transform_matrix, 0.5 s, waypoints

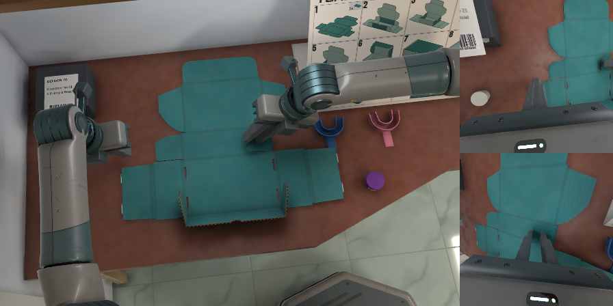R 634 79 28, 15 39 -91, -33 -84 -42, 21. L 718 356 66, 7 -26 -96, -33 -92 23, 0. Base. Camera 299 308 1072, 29 -15 -94, -44 -90 0
right matrix: 0.932 -0.329 0.151 0.634 -0.362 -0.845 0.394 0.079 -0.002 -0.421 -0.907 0.028; gripper: 0.021
left matrix: 0.940 -0.333 0.070 0.718 -0.304 -0.915 -0.264 0.356 0.152 0.227 -0.962 0.066; gripper: 0.000
base: 0.000 0.000 0.000

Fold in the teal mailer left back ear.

right matrix: 0.932 -0.345 0.114 0.613 -0.363 -0.888 0.280 0.068 0.005 -0.303 -0.953 0.100; gripper: 0.025
left matrix: 0.941 -0.334 0.054 0.713 -0.317 -0.926 -0.205 0.331 0.119 0.176 -0.977 0.066
